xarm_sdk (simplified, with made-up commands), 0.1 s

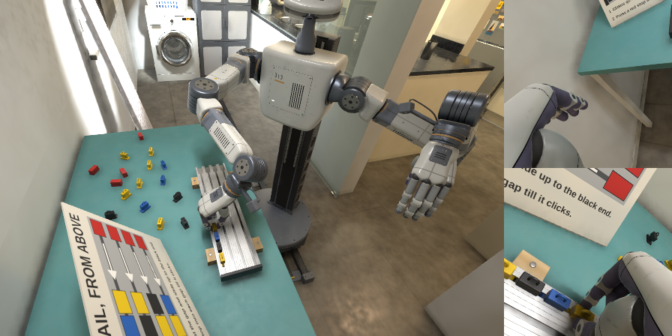R 638 48 40, -1 0 -100, 76 -66 0, 1, tips 15 35 124, 16 56 126, 7 45 63, -10 42 56, -22 42 51. L 407 463 241, 0 0 -100, -100 0 0, 96, tips 15 12 123, 21 -106 124, 4 -106 125, -13 -107 122, -28 -104 102. Base. Camera 973 348 663, -66 -37 -66, -54 84 7
right.set_servo_cartesian([638.3, 48.2, 40.3, -179.8, 0.3, 49.0])
right.set_gripper_position(9)
right.move_thumb(14.8, 34.6, 124.1)
right.move_index(16.0, 56.3, 125.6)
right.move_middle(6.6, 45.0, 62.6)
right.move_ring(-10.4, 42.0, 55.9)
right.move_little(-22.0, 41.6, 50.8)
left.set_servo_cartesian([407.0, 463.0, 241.0, 180.0, 0.1, -90.0])
left.set_gripper_position(850)
left.move_thumb(15.0, 12.0, 123.1)
left.move_index(21.1, -105.7, 124.2)
left.move_middle(4.0, -106.2, 125.3)
left.move_ring(-12.5, -106.9, 121.5)
left.move_little(-28.1, -104.4, 102.2)
base.move(0.0, 0.0, 0.0)

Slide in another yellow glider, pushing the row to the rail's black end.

right.set_servo_cartesian([651.7, 63.8, 39.8, -180.0, -0.1, 49.2])
right.set_gripper_position(1)
right.move_thumb(16.8, 47.6, 120.1)
right.move_index(18.1, 42.9, 120.6)
right.move_middle(6.6, 45.0, 63.1)
right.move_ring(-10.6, 42.2, 55.8)
right.move_little(-21.6, 41.6, 50.6)
left.set_servo_cartesian([406.8, 463.1, 240.4, 180.0, 0.1, -90.0])
base.move(0.1, 0.1, 0.0)
